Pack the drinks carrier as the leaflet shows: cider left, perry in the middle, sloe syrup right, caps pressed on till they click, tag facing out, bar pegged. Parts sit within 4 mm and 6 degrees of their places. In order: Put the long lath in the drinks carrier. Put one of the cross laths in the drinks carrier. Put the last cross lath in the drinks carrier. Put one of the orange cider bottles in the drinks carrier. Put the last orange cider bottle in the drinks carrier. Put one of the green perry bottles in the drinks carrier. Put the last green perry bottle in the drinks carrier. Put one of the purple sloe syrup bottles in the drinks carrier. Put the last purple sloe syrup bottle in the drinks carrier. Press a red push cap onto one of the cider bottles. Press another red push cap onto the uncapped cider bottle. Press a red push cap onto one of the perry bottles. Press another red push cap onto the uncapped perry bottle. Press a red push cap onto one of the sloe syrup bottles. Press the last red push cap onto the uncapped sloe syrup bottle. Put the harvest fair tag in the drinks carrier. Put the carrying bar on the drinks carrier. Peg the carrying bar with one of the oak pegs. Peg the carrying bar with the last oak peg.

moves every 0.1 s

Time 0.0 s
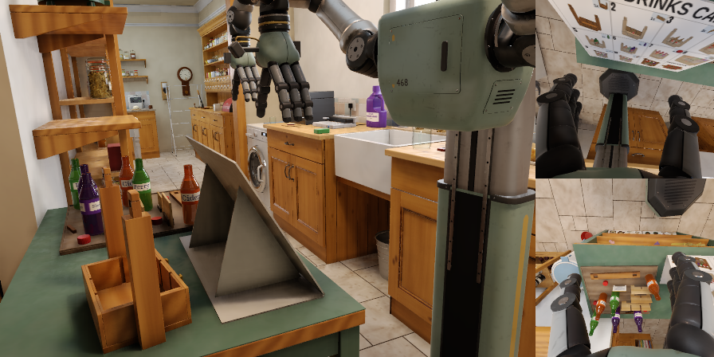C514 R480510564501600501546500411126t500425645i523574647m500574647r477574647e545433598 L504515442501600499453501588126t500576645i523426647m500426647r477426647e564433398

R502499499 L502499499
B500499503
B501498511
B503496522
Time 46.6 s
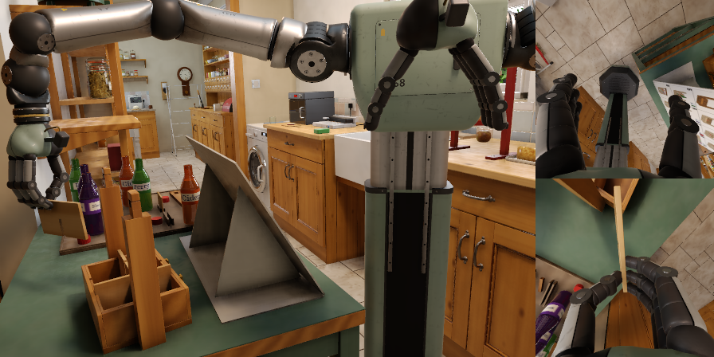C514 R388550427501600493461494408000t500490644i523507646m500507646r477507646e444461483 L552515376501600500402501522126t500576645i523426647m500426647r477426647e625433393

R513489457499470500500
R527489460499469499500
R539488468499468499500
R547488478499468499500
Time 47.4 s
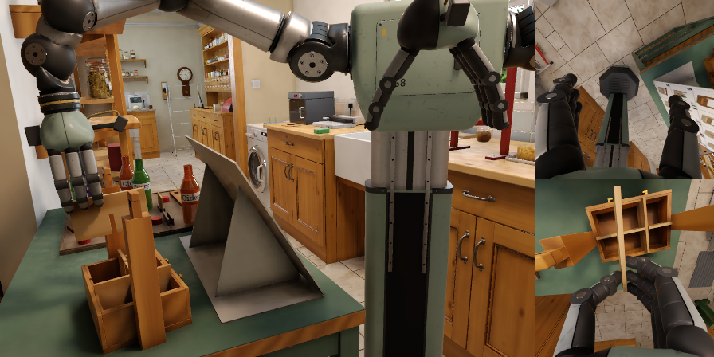C514 R421547405510599497545493411000t500490644i523507646m500507646r477507646e450448471 L553515376501600500402501522126t500576645i523426647m500426647r477426647e625433393

R516523496500488499500
R507524500500493499500
R502517501
hold
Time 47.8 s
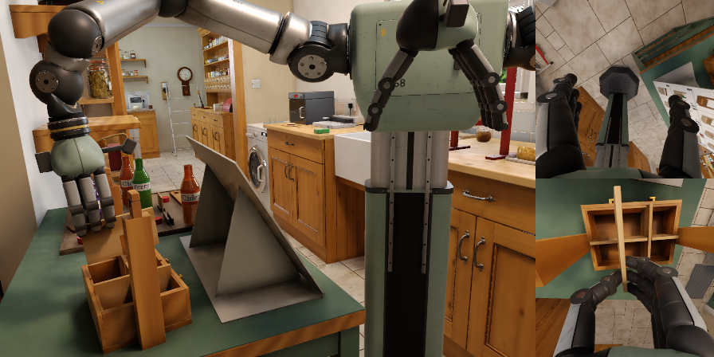C514 R423556404511599498553493416000t500490644i523507646m500507646r477507646e449451468 L552515375501600500403501522126t500576645i523426647m500426647r477426647e625433393

R502499501
hold
hold
hold
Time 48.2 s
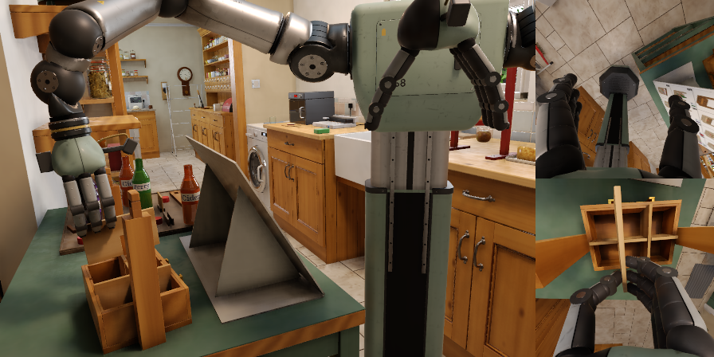C514 R423555404511599498553493415000t500490644i523507646m500507646r477507646e449452468 L552515375501600500402501522126t500576645i523426647m500426647r477426647e625433393

hold
hold
hold
R501504501
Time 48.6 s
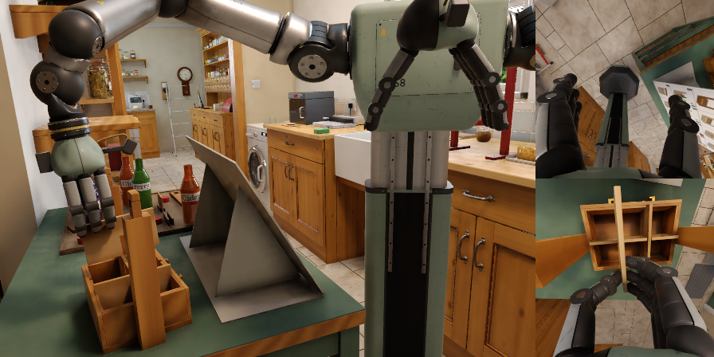C514 R423556404511599498553493415000t500490644i523507646m500507646r477507646e449452468 L552515375501600500402501522126t500576645i523426647m500426647r477426647e625433393

R501509502
R500510502
R501508501
R501504501
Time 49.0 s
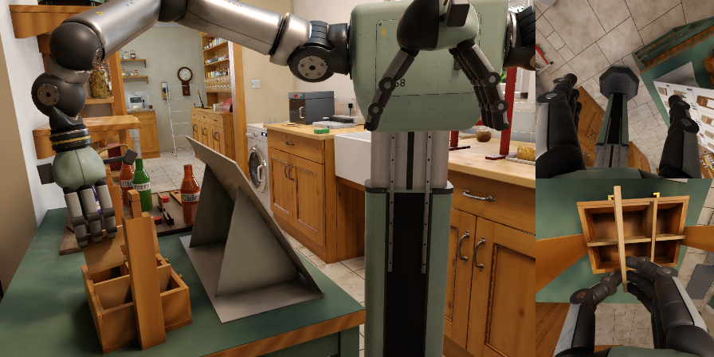C514 R423560404511599498553493415000t500490644i523507646m500507646r477507646e448454467 L552515375501600500402501522126t500576645i523426647m500426647r477426647e625433393

hold
hold
hold
R502499501501500500500
hold
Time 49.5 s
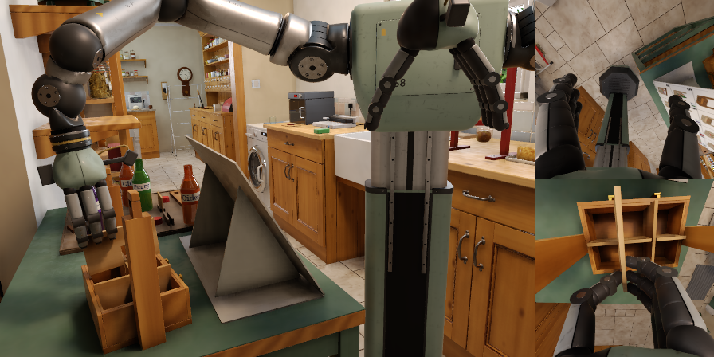C514 R423561404511599499553493415000t500490644i523507646m500507646r477507646e448454467 L552515376501600500402501522126t500576645i523426647m500426647r477426647e625433393

hold
hold
hold
R501500501499500500500
R501502501
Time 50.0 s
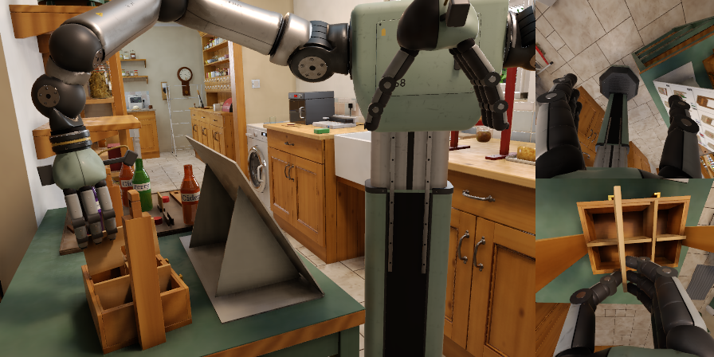C514 R423561404511599498553493415000t500490644i523507646m500507646r477507646e448454467 L552515375501600500402501522126t500576645i523426647m500426647r477426647e625433393

R501504501
R501504501
R500503500
R499503500
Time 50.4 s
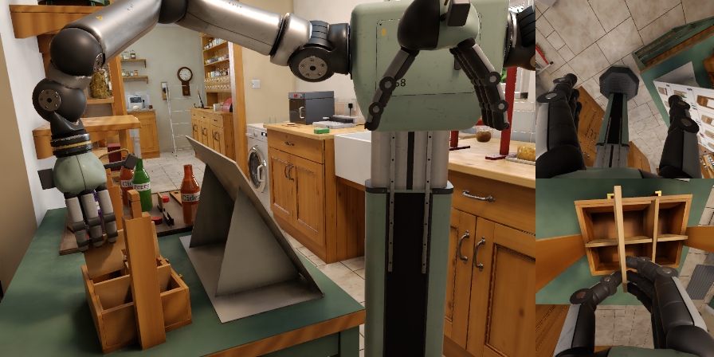C514 R423562404511599498553493415000t500490644i523507646m500507646r477507646e448455467 L553515376501600500402501522126t500576645i523426647m500426647r477426647e625433393

R500504501499500502500
R502505502498500504500
R502506503497500505500t500527484r500483491
R502507504497501504500
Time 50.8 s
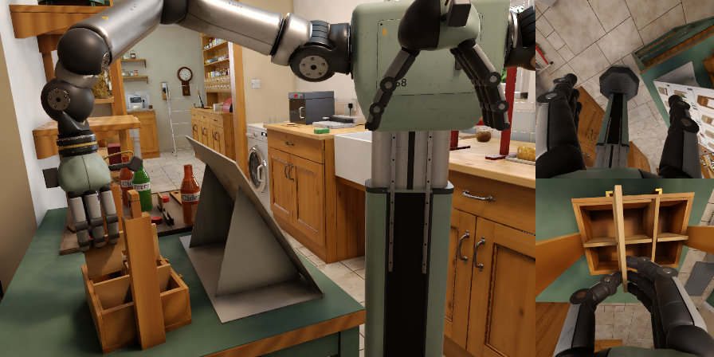C514 R423563404506600495553492416000t500490644i523508646m500507646r477507646e447455470 L553515376501600500402501522126t500576645i523426647m500426647r477426647e624433393

R501508503499501503500
R501510502500500501500
Rt500528483r500483492
hold
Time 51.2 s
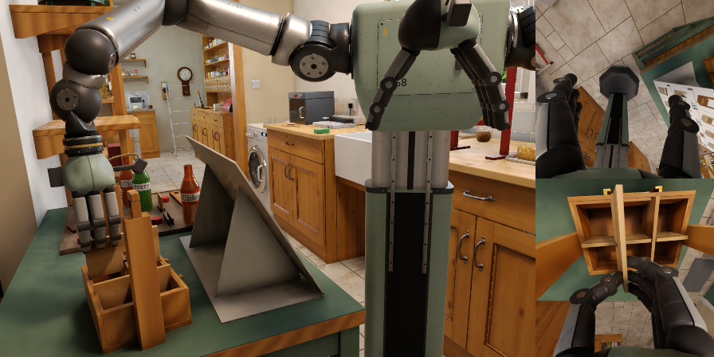C514 R424563404504600493553492416000t500491643i523508646m500508646r477507646e447456471 L553515376501600500402501522126t500576645i523426647m500426647r477426647e624433393

hold
hold
hold
hold
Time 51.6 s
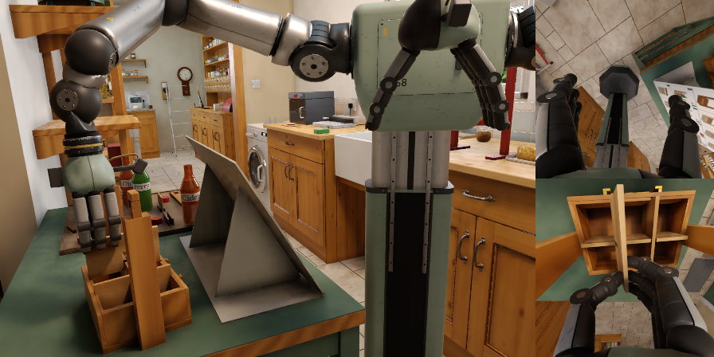C514 R424563404504600493553492416000t500491643i523508646m500508646r477508647e447456472 L553515376501600500402501522126t500576645i523426647m500426647r477426647e624433393

hold
R499502505
R499496505
R500496503
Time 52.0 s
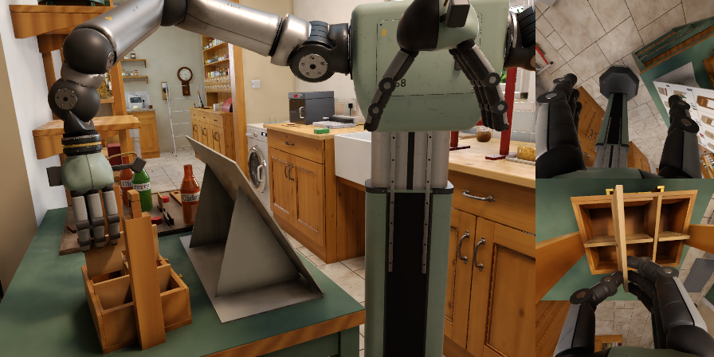C514 R423563405504600494553492416000t500491643i523508646m500508646r477508647e447455472 L552515375501600500402501522126t500576645i523426647m500426647r477426647e624433393

hold
R503496501
hold
hold
